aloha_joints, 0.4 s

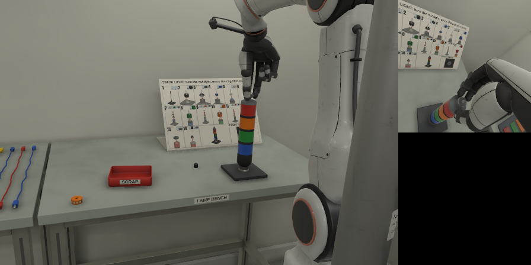R joints 24 3 91 -41 66 25, 583 -293 277, 1 1 -100, 53 -85 0, 30, tips 21 41 176, 34 92 178, 9 92 178, -14 57 94, -30 55 85. Torso joints 389. Camera -215 487 461, 77 -57 -28, -58 -81 4
[0.419, 0.060, 1.586, -0.724, 1.143, 0.433, 0.22, 0.021, 0.041, 0.176, 0.034, 0.092, 0.178, 0.009, 0.092, 0.178, -0.014, 0.057, 0.094, -0.030, 0.055, 0.085, 0.389]

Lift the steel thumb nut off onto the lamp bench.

[0.300, 0.250, 1.352, -1.151, 1.692, 0.901, 0.22, 0.021, 0.041, 0.176, 0.034, 0.091, 0.178, 0.009, 0.092, 0.178, -0.014, 0.057, 0.094, -0.030, 0.055, 0.085, 0.389]
